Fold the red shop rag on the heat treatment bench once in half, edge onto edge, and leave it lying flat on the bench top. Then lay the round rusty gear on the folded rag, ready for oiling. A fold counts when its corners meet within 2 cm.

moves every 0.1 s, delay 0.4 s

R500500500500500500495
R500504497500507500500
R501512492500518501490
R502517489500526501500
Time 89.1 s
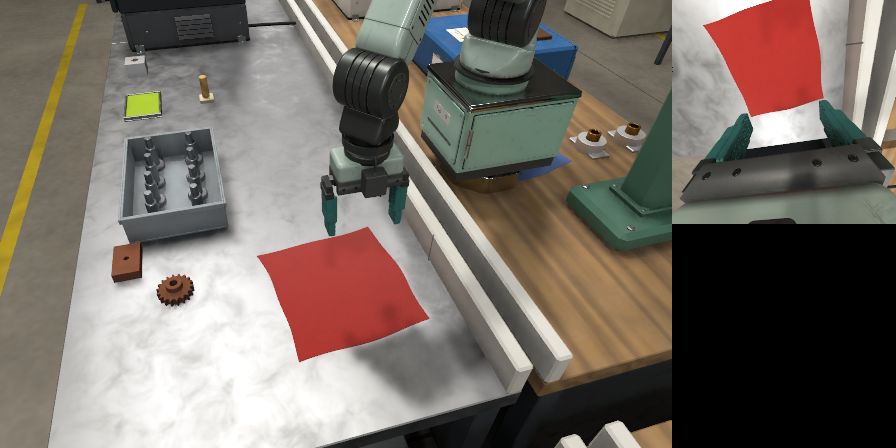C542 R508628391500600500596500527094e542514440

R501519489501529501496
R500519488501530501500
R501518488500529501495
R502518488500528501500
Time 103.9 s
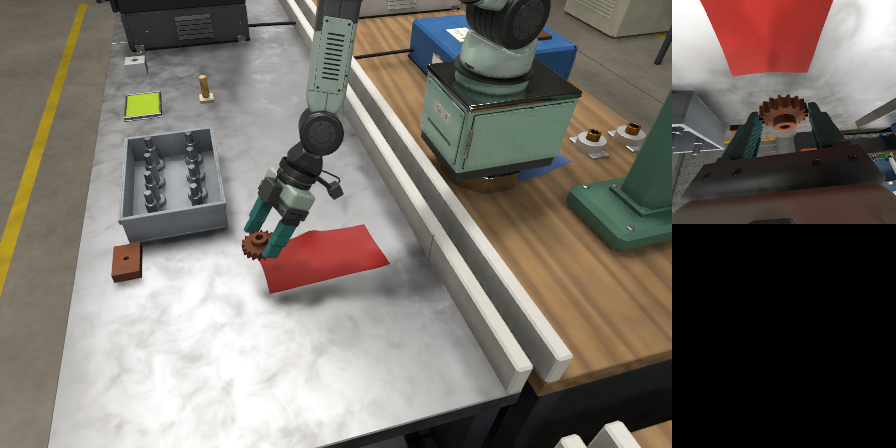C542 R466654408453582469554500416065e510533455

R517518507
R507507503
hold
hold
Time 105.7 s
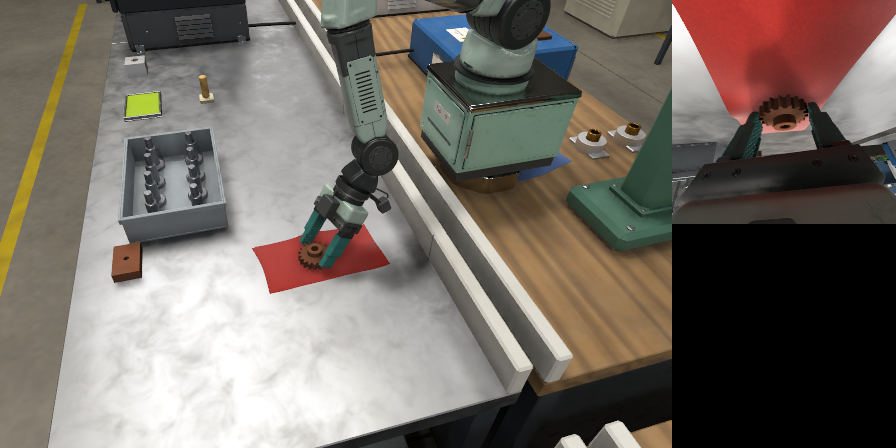C542 R487672417453583469554500416069e503545455

R500471500500500500504e511472508
R502463502e517463509
R505462504e520462509
R509461508e523461512
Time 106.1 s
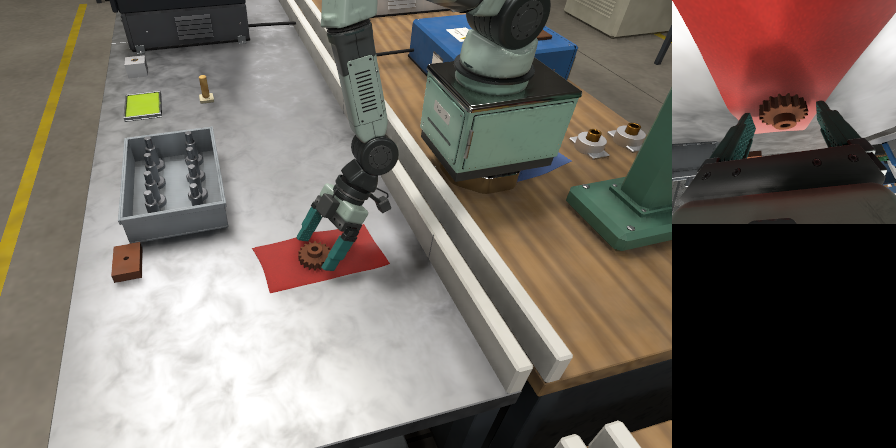C542 R487672417453583469554500416086e503545455

R513460511e525461514
R516459513e529460516
R516461512
R510476508
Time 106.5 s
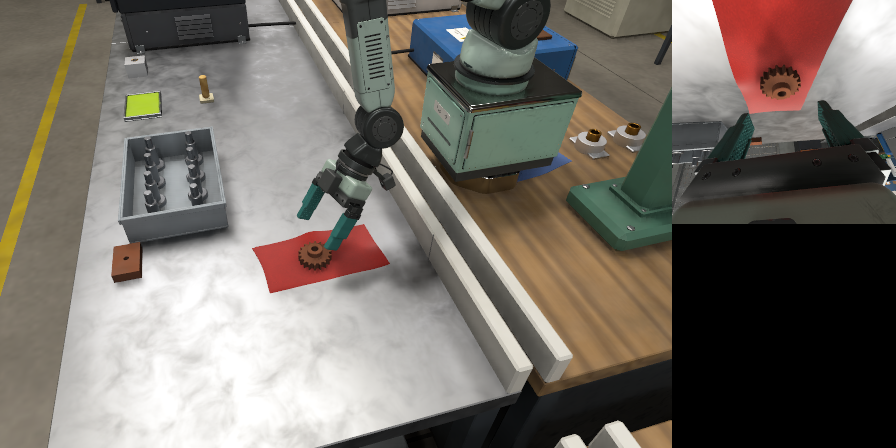C542 R489656418453583469554500416090e509531459

R504491503
hold
hold
hold
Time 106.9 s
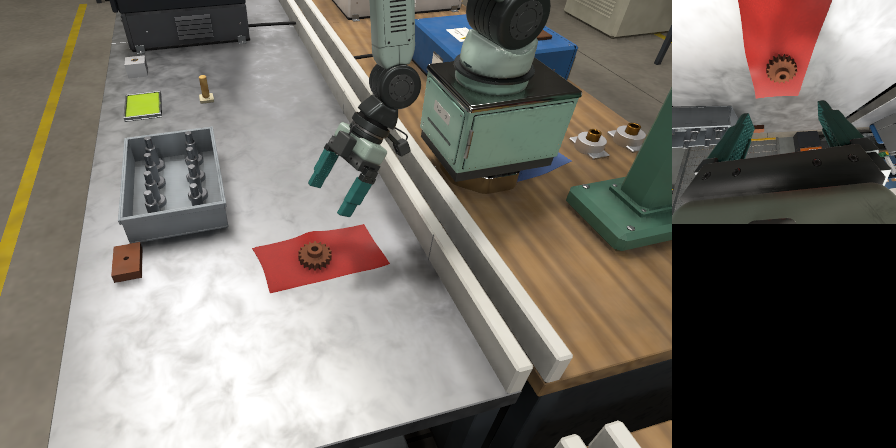C542 R495640423453583469554500416090e521515465

hold
hold
hold
hold
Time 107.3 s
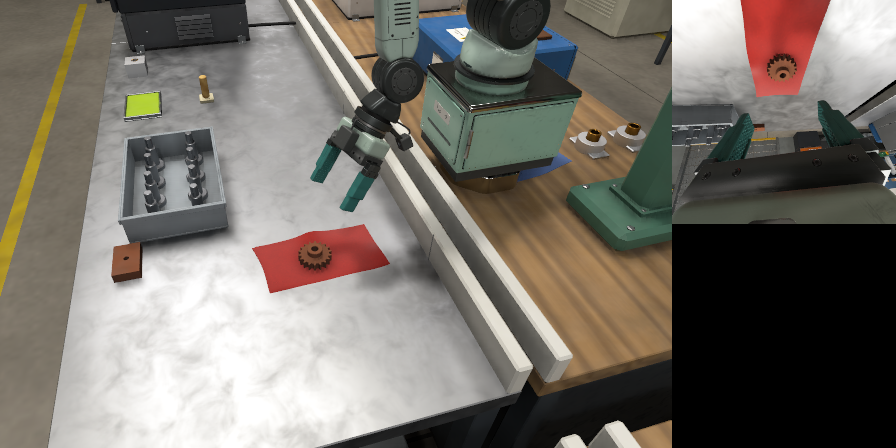C542 R495640424453583469554500416090e523513466

hold
hold
hold
hold
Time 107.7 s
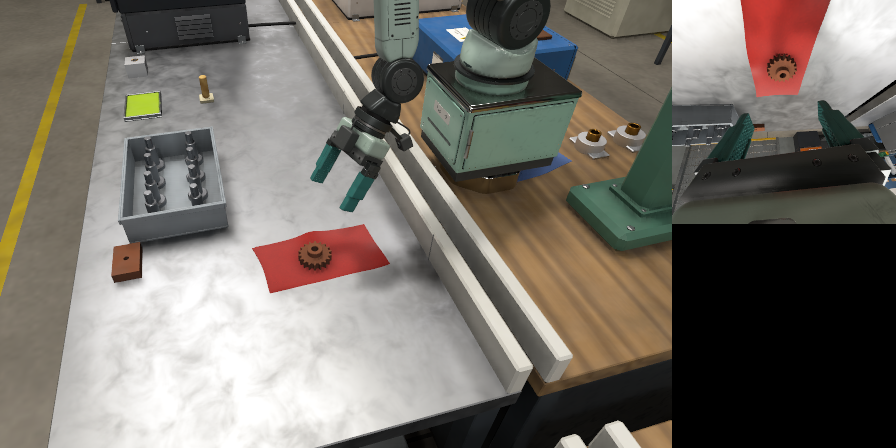C542 R495640424453583469554500416090e523513466

done
